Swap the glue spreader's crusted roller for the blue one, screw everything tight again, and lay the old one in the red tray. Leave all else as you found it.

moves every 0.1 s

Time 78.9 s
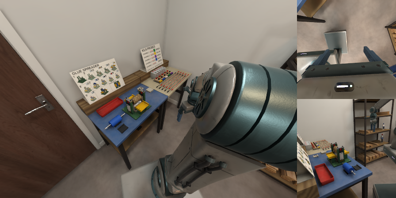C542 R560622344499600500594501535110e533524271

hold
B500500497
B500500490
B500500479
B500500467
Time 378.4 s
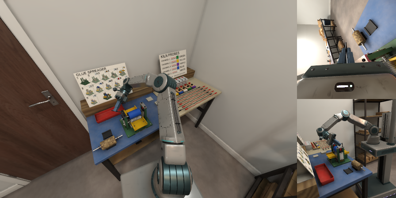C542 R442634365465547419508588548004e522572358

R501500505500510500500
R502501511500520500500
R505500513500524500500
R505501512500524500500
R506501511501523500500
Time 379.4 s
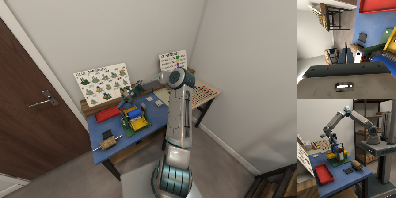C542 R446634373429547447532588536004e539560349

R504500503501509500500
R508501507501519500500
R510500509501524501500
R510501508500523501500
R511500507500523500500
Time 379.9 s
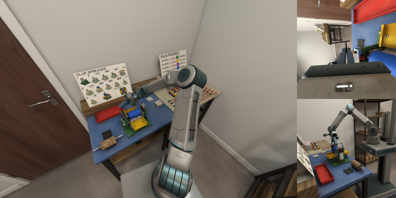C542 R449634377416547472541588526004e548554342

R511500506500521500500
R508500504500513499500
R504500501499505499500
hold
R501500500
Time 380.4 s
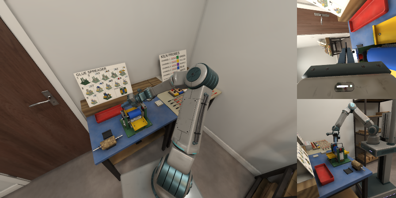C542 R452634378413548490546587517004e553551337

R502500500500501500500
R505500502500508500500
R509500503500516500500
R511500503500519500500
R512500503499519500500
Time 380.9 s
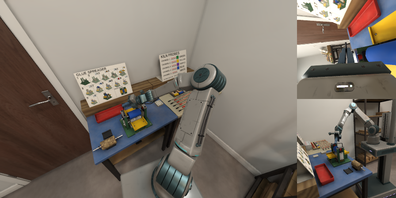C542 R454634379412547507548587509004e560551333

R511500502499515500500
R509500501499511500500
R507501500499508500500e529523502
R506501497498507500500e509502496
R506501498498507500500e483476488
